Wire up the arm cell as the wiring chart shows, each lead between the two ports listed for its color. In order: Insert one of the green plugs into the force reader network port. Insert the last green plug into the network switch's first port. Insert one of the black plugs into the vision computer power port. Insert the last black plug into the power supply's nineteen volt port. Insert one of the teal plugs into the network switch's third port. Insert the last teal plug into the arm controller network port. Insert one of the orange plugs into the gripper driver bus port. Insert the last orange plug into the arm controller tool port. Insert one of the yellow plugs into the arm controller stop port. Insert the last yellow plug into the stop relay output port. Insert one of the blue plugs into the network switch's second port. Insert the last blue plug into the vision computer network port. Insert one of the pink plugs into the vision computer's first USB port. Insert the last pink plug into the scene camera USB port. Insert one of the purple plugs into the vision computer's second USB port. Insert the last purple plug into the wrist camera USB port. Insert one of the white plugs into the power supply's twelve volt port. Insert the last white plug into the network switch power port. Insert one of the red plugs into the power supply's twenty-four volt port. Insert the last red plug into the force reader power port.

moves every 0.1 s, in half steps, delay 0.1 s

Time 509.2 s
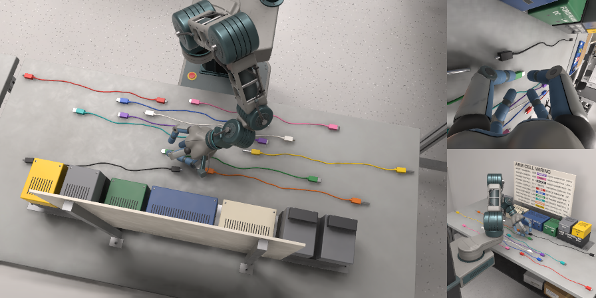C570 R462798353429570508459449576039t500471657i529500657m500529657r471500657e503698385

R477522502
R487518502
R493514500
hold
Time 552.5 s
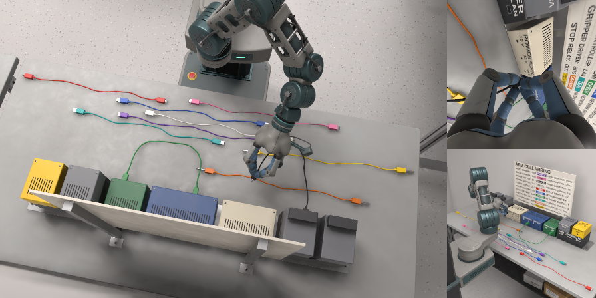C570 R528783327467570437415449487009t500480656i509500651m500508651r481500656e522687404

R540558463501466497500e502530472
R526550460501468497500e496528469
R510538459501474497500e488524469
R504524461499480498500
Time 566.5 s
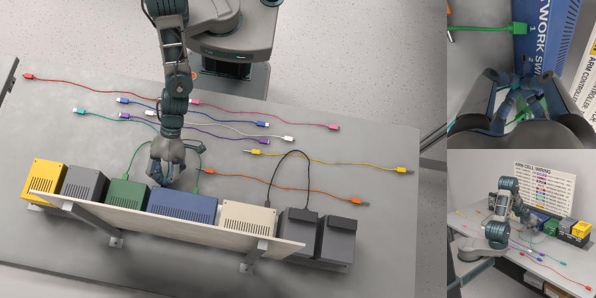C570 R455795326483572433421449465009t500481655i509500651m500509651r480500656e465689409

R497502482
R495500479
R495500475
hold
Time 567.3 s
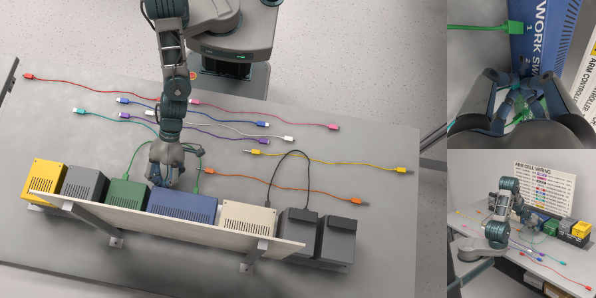C570 R455795324483572433421449465009t500481655i509500651m500509651r480500656e465689409

R502498503
R501500504
hold
hold
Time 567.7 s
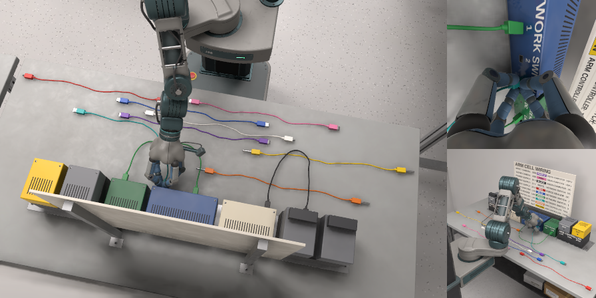C570 R455795324483572432421449465009t500481655i509500651m500509651r480500656e465689409

R501500502t500512495i488500493m500488493r519500490
R500500500t500499500i499500500m500499500r501500500
Rt500498500i502500500m500502500r498500500
Rt500496500i504500500m500504500r497500500
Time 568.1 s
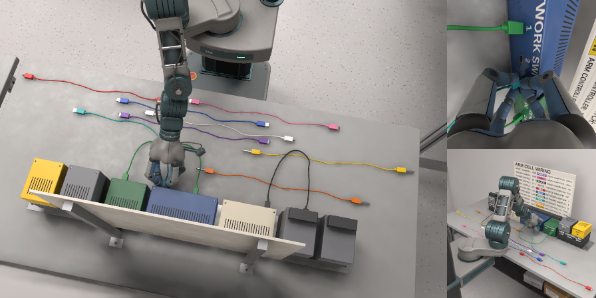C570 R455795324483572432421449465014t500478656i510500652m500511652r478500657e465689409

R501500502t500497499i504500499r497500499
R502500506i503500500m500503500
R504500512r498500499
R504498519500502500500t500501500
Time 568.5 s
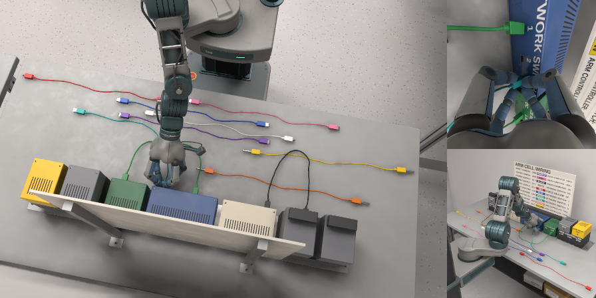C570 R455795326483572432421449465020t500475655i514500651m500514652r475500656e465689410

R502486528500510500500t500500501i505500501m500504501r499500500
R501472536500518500500t500498502i510500504m500509503r498500501
R496466547500526500500t500496502i512500505m500511505r497500502
R487468555500532500500t500496501i510500504m500510504
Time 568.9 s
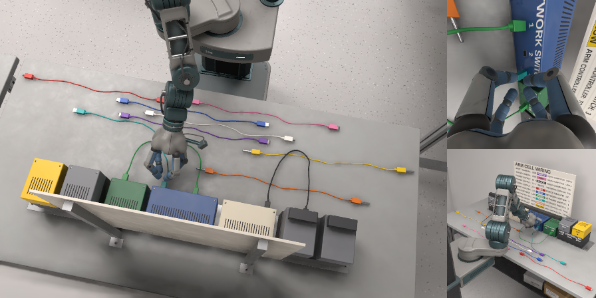C570 R455790334476572435417449475029t500474656i522500654m500521654r473500656e468685416

R475474559498536501500t500497501i507500503m500507503r498500501
R465480558498540501500e508494533
R458486558500540500500m500503501r499500500
R449490560500540500500
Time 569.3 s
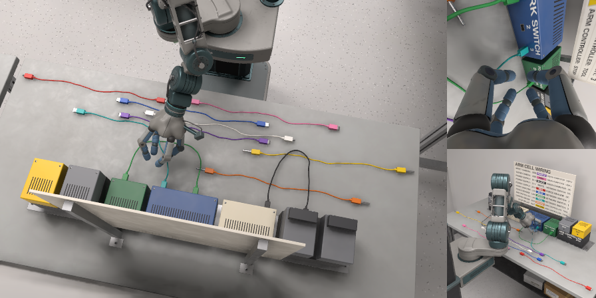C570 R447786347459571443414450499038t500471657i528500657m500528657r471500657e470682423

R442494557499540503500i501500500
R437496556499540503500
R431498555500538500500
R425500554500538500500
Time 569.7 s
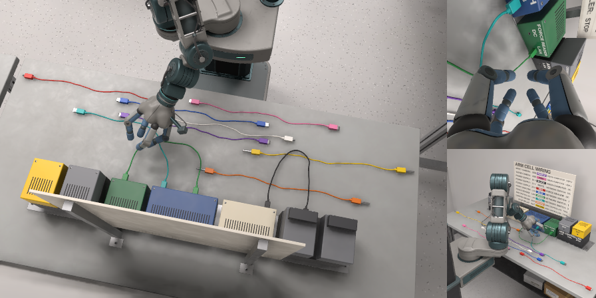C570 R433785359444571457417449524039t500471657i529500657m500529657r471500657e469682425

R423500551499540503500e480510506
R424500548499540503500
R425500547498538501500
R430502543500538500500
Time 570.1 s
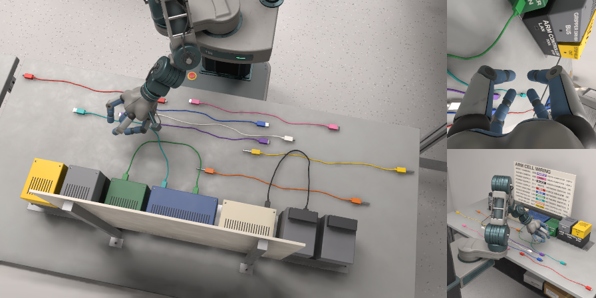C570 R416785371433570474428449547039t500471657i529500657m500529657r471500657e464683426

R435504543500538500500
R439506542498538501500
R441512538499538503500
R443516537499538503500
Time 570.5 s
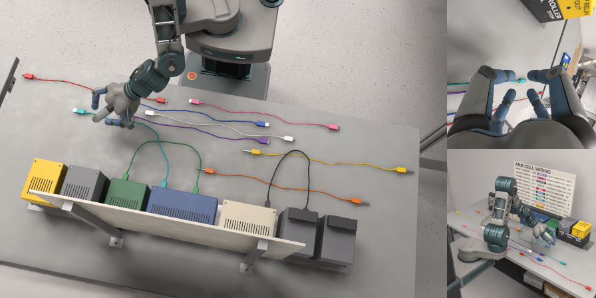C570 R403786380428570494445449566039t500471657i529500657m500529657r471500657e460686421

R447524532500536500500
R451530527500532500500
R458534520500524500500
R467534513498516501500
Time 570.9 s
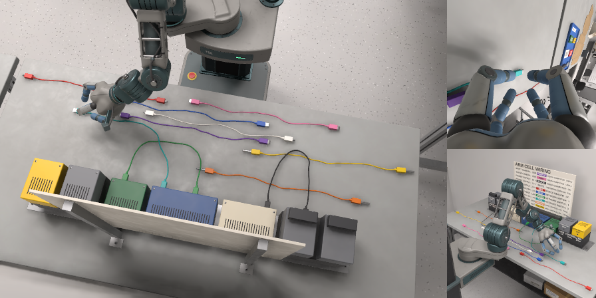C570 R392793386429570511462449577039t500471657i529500657m500529657r471500657e454692413

R483522507498510501500
hold
hold
R500498500
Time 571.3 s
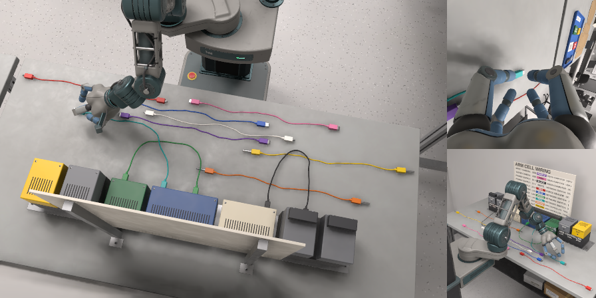C570 R390795387429569514466449579039t500471657i529500657m500529657r471500657e453694411

R497500499
R490504502
R482510505
R473516507
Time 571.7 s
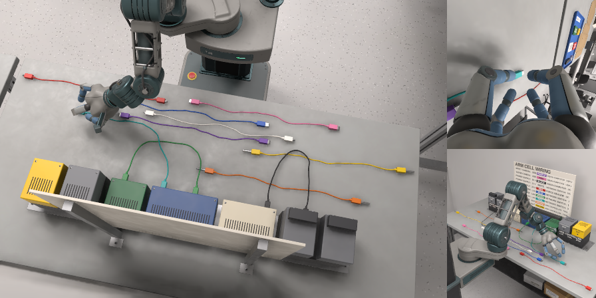C570 R387796388429569514466449579039t500471657i529500657m500529657r471500657e451695410

R467520506
R473522507
R479520505501500502500
R488518504
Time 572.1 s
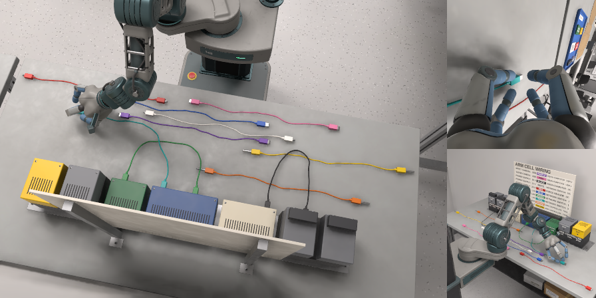C570 R382801389429569515466449579039t500471657i529500657m500529657r471500657e447698408

R494514502500500500500
hold
R498502501
Rt500499500
R500502500t500504500i495500500m500495500r504500500
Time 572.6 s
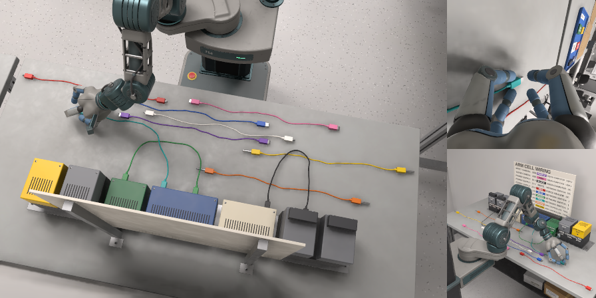C570 R381803389429569515466449579038t500472657i529500657m500529657r472500657e447699407

hold
Rm500495500
R500500500t500504500i495500500m500495500r504500500
Rt500504500i496500500m500496500
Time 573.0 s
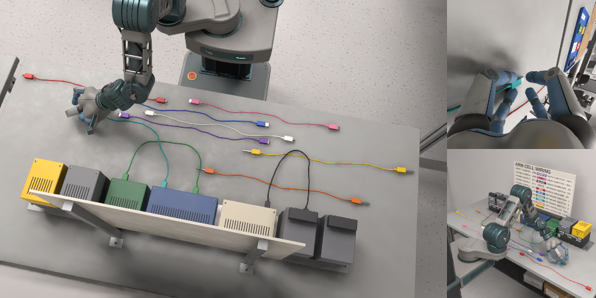C570 R381803389429569515466449579029t500476657i524500657m500524657r475500657e447699407

Rr504500500
Rt500508496i487500494m500487494r513500494
Rt500516490i474500484m500474484r527500484
Rt500520488i471500481m500471481r531500480
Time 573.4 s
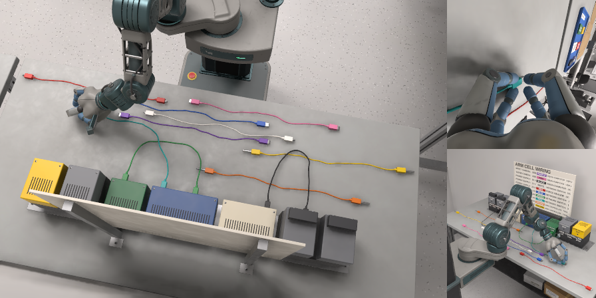C570 R381803389429569515466449579012t500480656i511500652m500511652r479500656e447699407

Rt500517491i482500488m500482488r528500483
Rt500519489i480500486m500480485r532500479
Rt500520488i478500484m500478484r534500477
hold
R500492500500498500500m500478483r534500476
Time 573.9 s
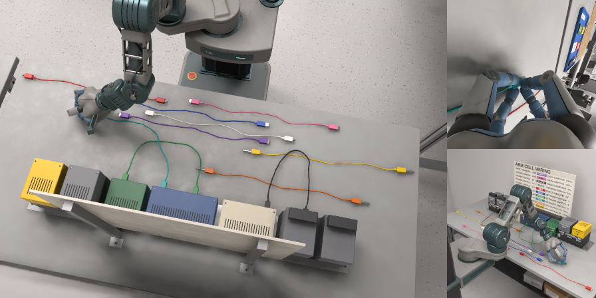C570 R381803389429569515466449579009t500481655i509500651m500509651r480500656e447699407

R502478499500492500500
R503462498500484500500t500520488
R505450494500476500500
R508440487500472500500
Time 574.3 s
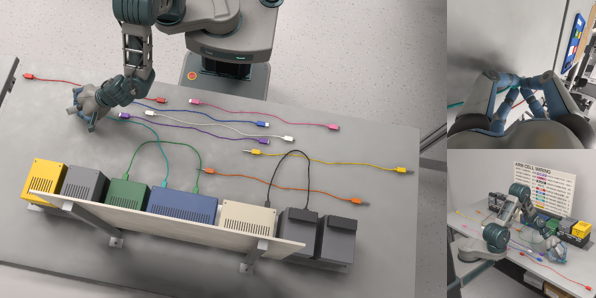C570 R381797389428569509460449576009t500481655i509500651m500509651r480500656e448693414

R512434482502468499500
R514434478502464499500
R517438476502464499500
R519444472500464500500
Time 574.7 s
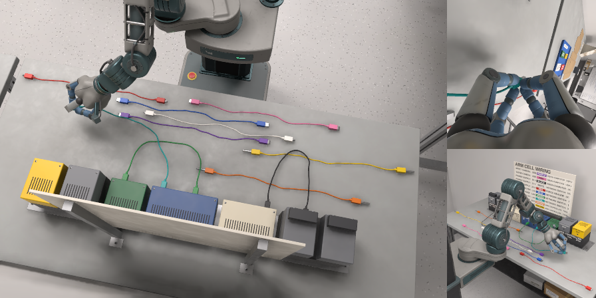C570 R384783384429569491442448563008t500481655i509500651m500509651r480500656e451684430

R524450464500464500500
R525456463502464499500
R526464460502464499500
R528476459500464500500
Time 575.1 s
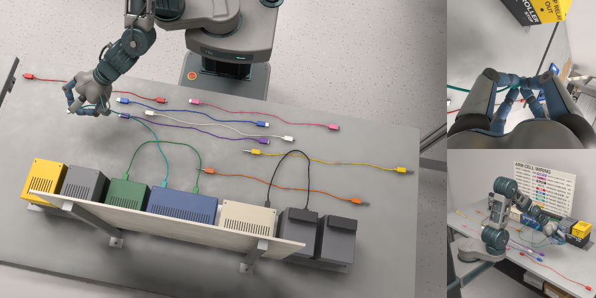C570 R389773376434570473427448544008t500481655i509500651m500509651r480500656e452679442

R530486455500464500500
R531498457502464499500
R529510458502464499500
R528522459499464498500
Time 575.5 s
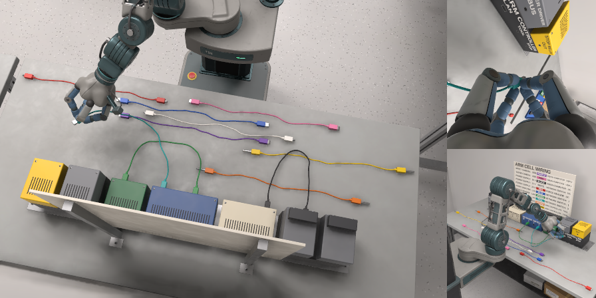C570 R396771366444570457418448522008t500481655i509500651m500509651r480500656e452679445

R528534459499464498500
R527542462502464499500
R524550464502464499500
R521554464500464500500
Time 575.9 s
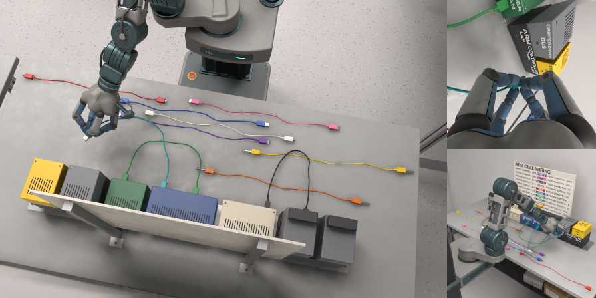C570 R403778357457571444415448499008t500481655i509500651m500509651r480500656e448682440

R518558463500462500500
R513556462500464500500t500519489r535501475
R508550458499468498500
R503540459501474497500
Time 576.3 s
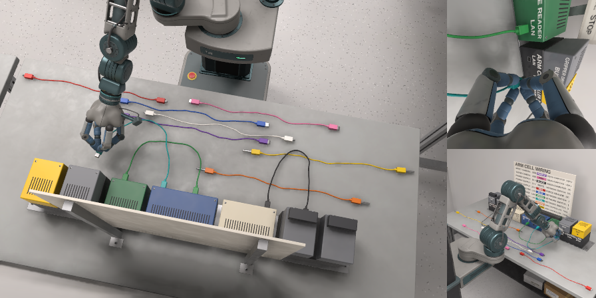C570 R406790348473571435418448477008t500481655i509500651m500509651r480500656e440688431

R497528461502478499500
R497514471500484500500e476526487
R498506487
hold
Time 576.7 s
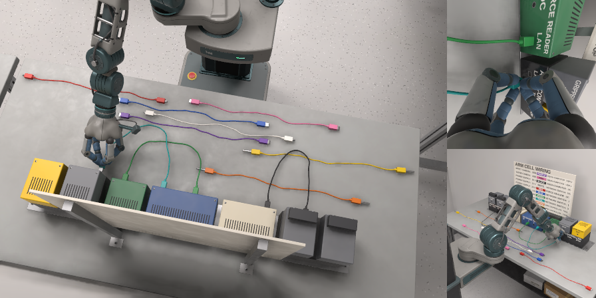C570 R406795341483571432422448465008t500481655i509500651m500509651r480500656e435693427

hold
hold
hold
R504500495500502500500
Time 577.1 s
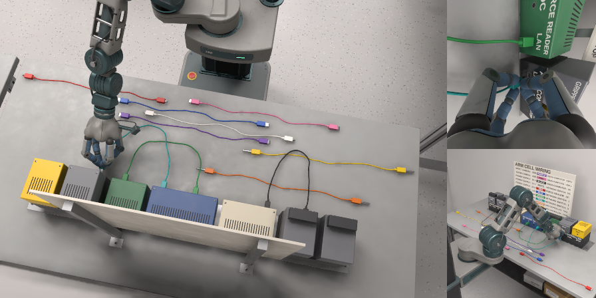C570 R406795341483571432422448465008t500481655i509500651m500509651r480500656e435693427

R506498488501502502500
R505498487501502502500
R500500490
R497500492
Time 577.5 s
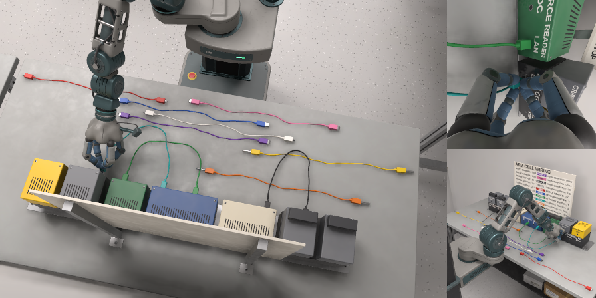C570 R407795339482571433422448466008t500481655i509500651m500509651r480500656e437693426

R499500491
R499500491
R499500491
R499500491
